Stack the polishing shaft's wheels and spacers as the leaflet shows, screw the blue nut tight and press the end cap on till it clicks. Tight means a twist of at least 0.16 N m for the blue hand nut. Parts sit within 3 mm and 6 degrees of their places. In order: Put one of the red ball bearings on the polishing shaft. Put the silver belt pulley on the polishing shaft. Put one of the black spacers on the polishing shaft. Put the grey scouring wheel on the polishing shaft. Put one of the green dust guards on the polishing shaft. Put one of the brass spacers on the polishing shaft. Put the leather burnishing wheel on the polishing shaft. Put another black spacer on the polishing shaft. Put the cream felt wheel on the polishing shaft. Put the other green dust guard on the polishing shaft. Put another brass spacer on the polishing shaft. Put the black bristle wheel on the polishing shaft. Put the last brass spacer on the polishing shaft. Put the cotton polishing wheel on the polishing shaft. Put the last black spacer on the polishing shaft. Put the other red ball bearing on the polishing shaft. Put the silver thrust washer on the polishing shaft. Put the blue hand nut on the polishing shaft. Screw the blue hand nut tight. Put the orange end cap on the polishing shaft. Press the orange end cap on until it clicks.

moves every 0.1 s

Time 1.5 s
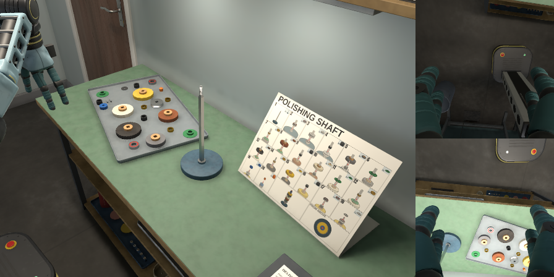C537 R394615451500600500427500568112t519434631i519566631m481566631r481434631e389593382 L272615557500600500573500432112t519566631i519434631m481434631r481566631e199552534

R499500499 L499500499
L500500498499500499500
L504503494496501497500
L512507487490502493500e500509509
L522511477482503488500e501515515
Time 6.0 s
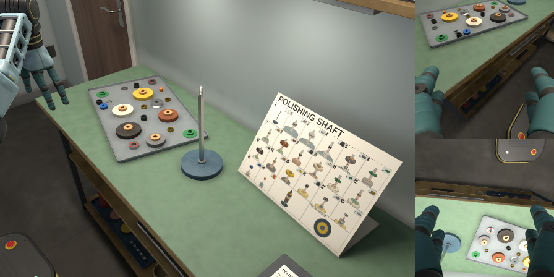C537 R394615450500600500427500568112t519434631i519566631m481566631r481434631e389593382 L292662557586550493492500400112t519566631i519434631m481434631r481566631e217652492

B510490484
B519481470
B527473457
B534466445
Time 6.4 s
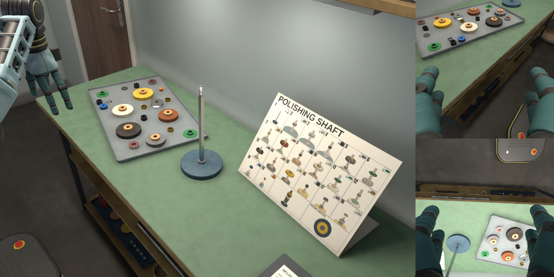C537 R402614442500600500432500573112t519434631i519566631m481566631r481434631e394593374 L309662555586550487485500401112t519566631i519434631m481434631r481566631e230652496

B539459436
B543453428
B546450423
B547449420
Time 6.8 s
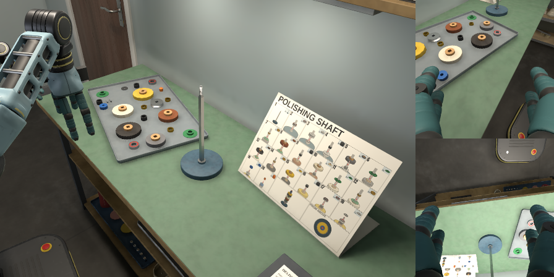C537 R425615416500600500448500585112t519434631i519566631m481566631r481434631e403593351 L356662546581550470466500406112t519566631i519434631m481434631r481566631e266652503

B547449421
B545451424
B542455430
B537460437
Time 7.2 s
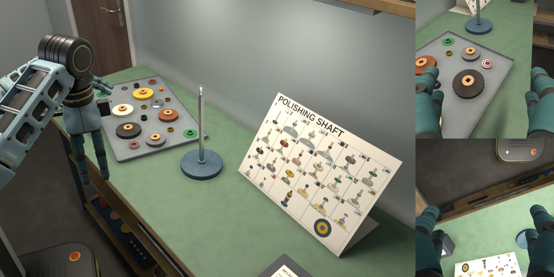C537 R443615383500600500467500595112t519434631i519566631m481566631r481434631e406593325 L404662525573550454446500416112t519566631i519434631m481434631r481566631e306652503

B532467447
B525475459
B517483473
B508492487
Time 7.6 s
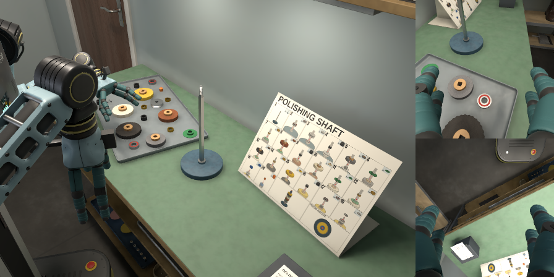C537 R450615362500600500479500598112t519434631i519566631m481566631r481434631e406593310 L428662508567550445436500423112t519566631i519434631m481434631r481566631e328652499

hold
hold
hold
hold
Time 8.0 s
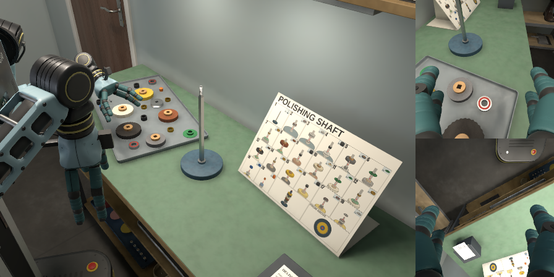C537 R449614363500600500480500598112t519434631i519566631m481566631r481434631e406593309 L428662508566550444436500423112t519566631i519434631m481434631r481566631e329652499

hold
hold
hold
hold
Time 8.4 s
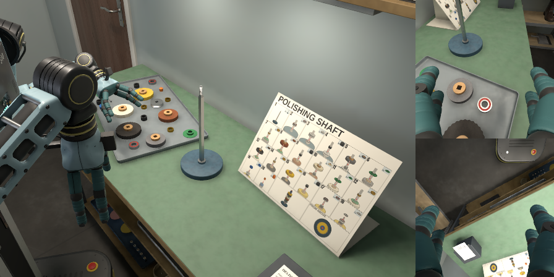C537 R450615362500600500480500598112t519434631i519566631m481566631r481434631e406593309 L429662507566550444436500423112t519566631i519434631m481434631r481566631e329652499

L501510498500504500500t500491500i500510500m500510500r500491500
L504521495500508500500t500488500i500512500m500512500r500488500
L507535492500513500500t500489500i500511500m500511500r500489500
L508543491500516500500t500489500i500511500m500511500r500489500
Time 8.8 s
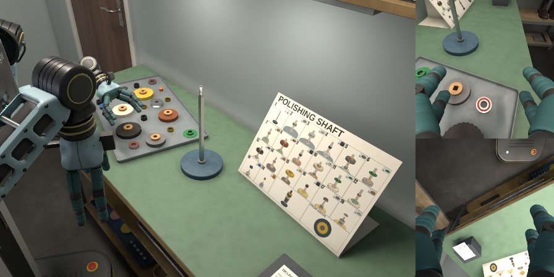C537 R449615362500600500480500598112t519434631i519566631m481566631r481434631e406593309 L430667506562550439430500428094t519555631i519444631m481444631r481556631e331653500

L507542492500516500500t500489500i500511500m500511500r500489500
L505535494500513500500t500489500i500511500m500511500r500489500
L502521497500508500500t500489500i500511500m500511500r500489500
Lt500490500i500511500m500511500r500489500
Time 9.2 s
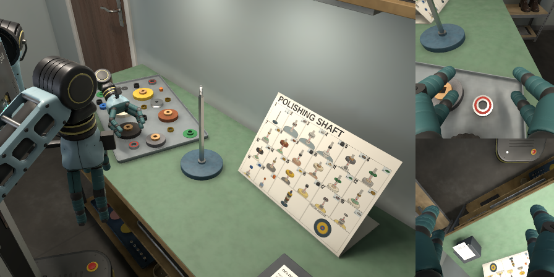C537 R450615362500600500480500598112t519434631i519566631m481566631r481434631e406593309 L432680503551549430419500441069t519542631i519457631m481457631r481544632e337654505

L499502499501501500500t500496500i500504500m500504500r500491500
Lt500496500i500504500m500504500r500496500
Lt500497499i500504499m500504499r500496499
L499501501t500498500r500498500
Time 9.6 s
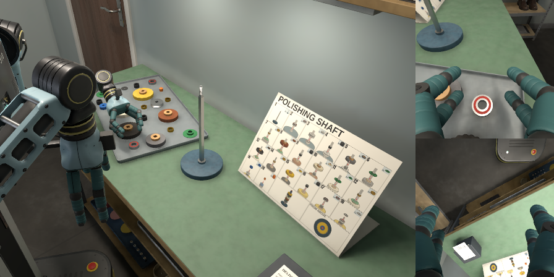C537 R449615362500600500480500598112t519434631i519566631m481566631r481434631e406593309 L432681503551550430419500442056t519535631i519463631m481463631r481536631e337654505

L500510500t500491499i500513498m500513498r500486498
L501519500t500501500i500501500m500501500r500499500
L502528499t500502500r500502500
L502531499
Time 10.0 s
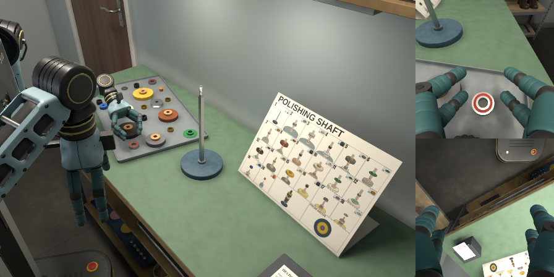C537 R449615362500600500480500598112t519434631i519566631m481566631r481434631e406593309 L433686503551550430419500442049t519533631i519468631m481468631r481531631e338654505

L501529499
L500523500
L499516500
L498511500
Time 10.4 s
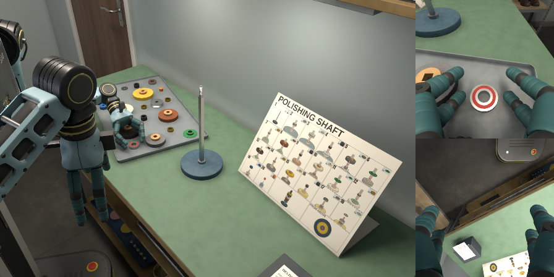C537 R449615362500600500480500598112t519434631i519566631m481566631r481434631e406593309 L433695503551550429419500442053t519535631i519466631m481466631r481534631e340655504

hold
hold
hold
hold
L499502501t500494500i500506500m500506500r500495500
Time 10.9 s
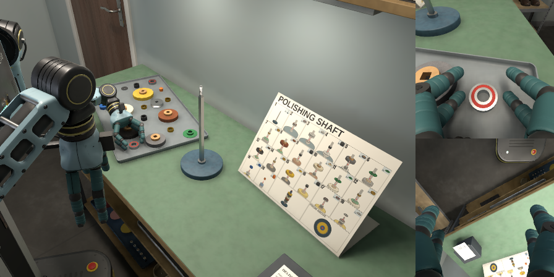C537 R449615362500600500480500598112t519434631i519566631m481566631r481434631e406593309 L433695503551550430419500442053t519535631i519466631m481465631r481534631e340655504

L499501501t500488500i500512500m500512500r500489500
Li500511500
Lt500495500i500505500r500494500
Lt500498500i500503500m500505500r500495500
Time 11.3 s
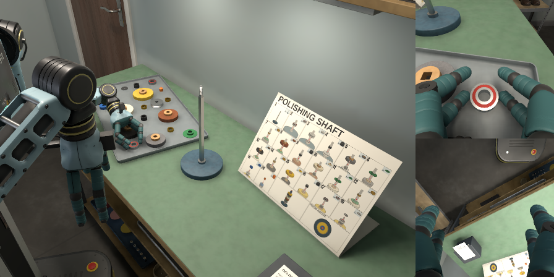C537 R449615362500600500480500598112t519434631i519566631m481566631r481434631e406593309 L433695503551550430419500441032t519524631i519476631m481472631r481527631e340655504

L499500500m500502500r500498500
L499497500t500495499i500507499m500507499r500493499
L499493500t500493498i500511497m500512497r500488497
L499486500t500493498i500510497m500512497r500488497
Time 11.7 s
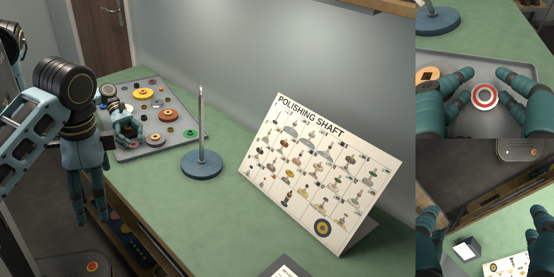C537 R449615362500600500480500598112t519434631i519566631m481566631r481434631e406593309 L433694503551550430419500441022t519520630i519481630m481474631r481526631e340655504

L499478500t500503501i500496501m500504500r500496500
L499465501499502499500m500504500r500496500
L500452501498504499500m500505500r500495500e502498509
L502441502498506499500m500506499r500494499e508498513
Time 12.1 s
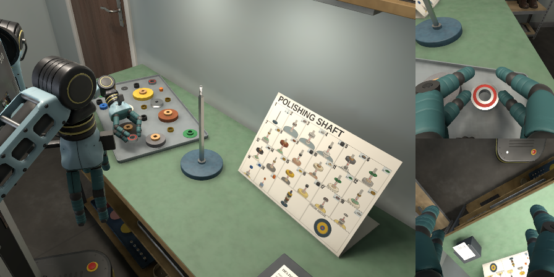C537 R449615362500600500480500598112t519434631i519566631m481566631r481434631e406593309 L433684503550550429418500443027t519522631i519479631m481474632r481526632e339654505

L506436501498506499500m500507499r500493499
L511433501499505499500r500492499
L515433499m500508499
L520434498500500500500m500508498r500491498
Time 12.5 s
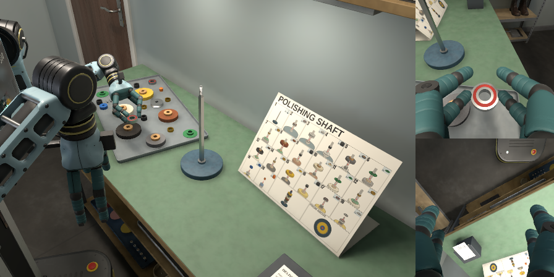C537 R449615362500600500480500598112t519434631i519566631m481566631r481434631e406593309 L436662503546549426415500447029t519522631i519478631m481474632r481526632e344653512

L524436496500497500500m500509498r500490498
L528438495501493500500r500490497
L531439493501489500500m500510497r500489497
L533441491501486501500
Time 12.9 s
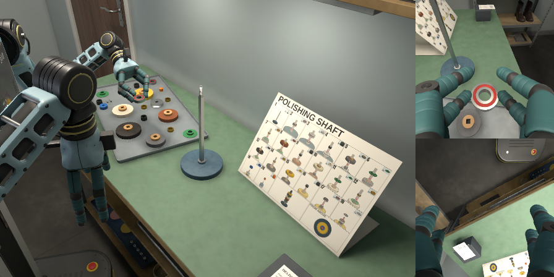C537 R449615362500600500480500598112t519434631i519566631m481566631r481434631e406593309 L446641502550550430419500442029t519522631i519478631m481474632r481526632e356651519

L535443488501483501500m500511497r500488497e543490511
L538446485501481500500r500488496e545489507
L541450482500479499500m500512497r500487496e547488503
L545457478499479498500e547487498
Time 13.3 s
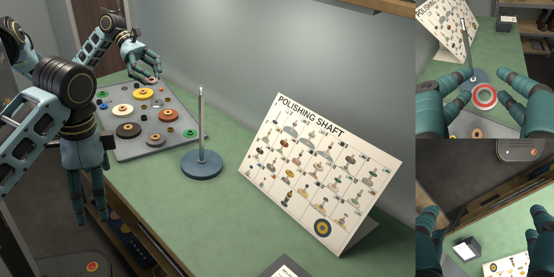C537 R449615362500600500480500598112t519434631i519566631m481566631r481434631e406593309 L459622497562553442432500427029t519522631i519478631m481475632r481525632e371647522

L547466476499480498500m500513496r500487496
L544477477499483497500r500486496
L537487481499487497500m500514496
L523494488r500485496
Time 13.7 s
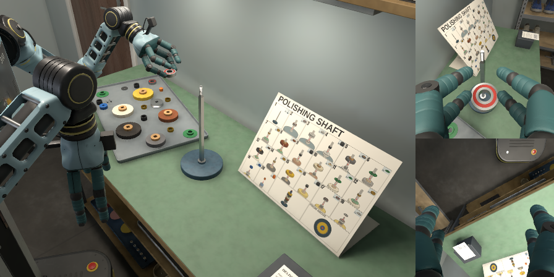C537 R450615362500600500480500598112t519434631i519566631m481566631r481434631e406593309 L475613490574551456449500414029t519522631i519477631m481475631r481525631e384643520

Lm500515496r500485495
Lr500484495
Lm500516496
Lr500483495
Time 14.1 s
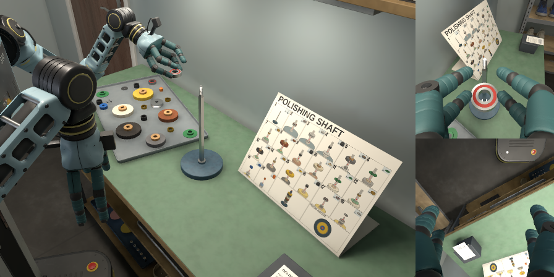C537 R449615362500600500480500598112t519434631i519566631m481566631r481434631e406593309 L478613489576550458451500413029t519522631i519477631m481475631r481525631e386643519

L499500500m500517495
L501500499500499500500
L509500494500495500500m500518495r500482495
L519500488500491500500
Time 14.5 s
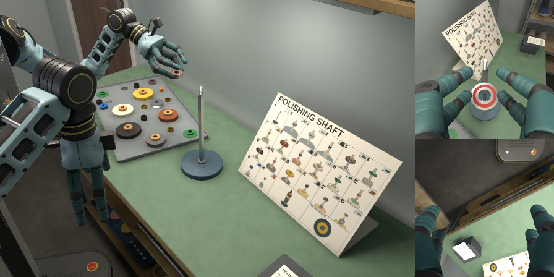C537 R449615362500600500480500598112t519434631i519566631m481566631r481434631e406593309 L480613488577550460453500411029t519522631i519477631m481475631r481525631e387643518

L530501480500485500500m500519494r500481494
L538501475500482500500
L537501475500483500500m500520494
L532501479500487499500r500480494
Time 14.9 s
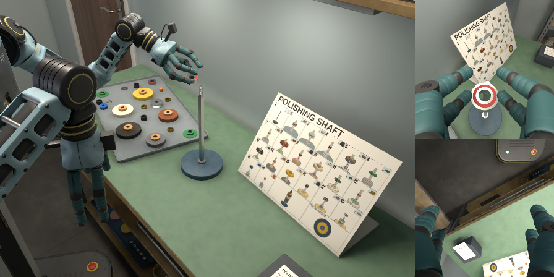C537 R450615362500600500480500598112t519434631i519566631m481566631r481434631e406593309 L492614480582551475471500404029t519522631i519477631m481475631r481525631e395641511

L522503487500492499500
L514505494m500521494
L506509499m500521493r500479493
L502511500r500478493
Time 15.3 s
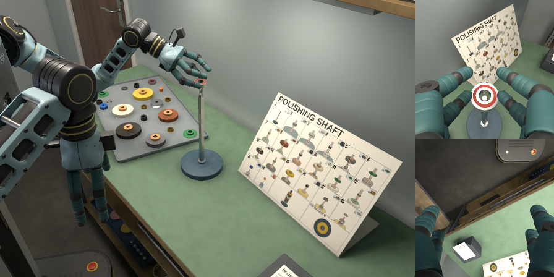C537 R449615362500600500480500598112t519434631i519566631m481566631r481434631e406593309 L497615478584550479475500403029t519522631i519477631m481475631r481525631e398640507

L499518500m500522493
L499524500
L499530501r500477492
L499535501m500523492
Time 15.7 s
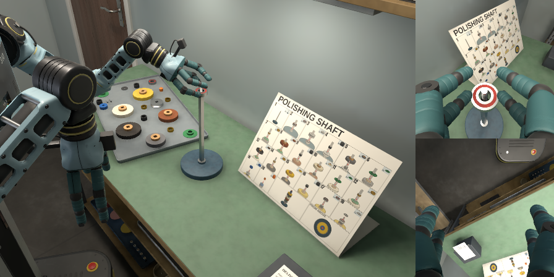C537 R449615362500600500480500598112t519434631i519566631m481566631r481434631e406593309 L498624478584550479475500403029t519522631i519477631m481475631r481525631e394643507

L498545501r500476492
L498554501
L498562501m500524492
L498566501r500475491e473513499
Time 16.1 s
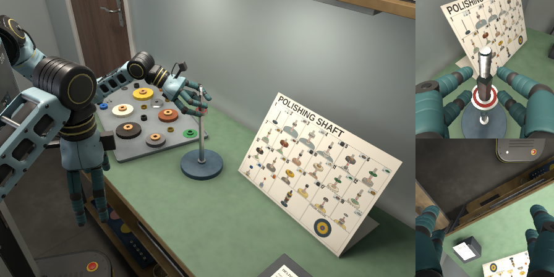C537 R449615362500600500480500598112t519434631i519566631m481566631r481434631e406593309 L498643478584550479475500403029t519522631i519477631m481475631r481525631e386649506

L498567501e476511499
L498568501m500525491r500474491e479509498
L498568501e483508495
L498568501r500474490e487507494
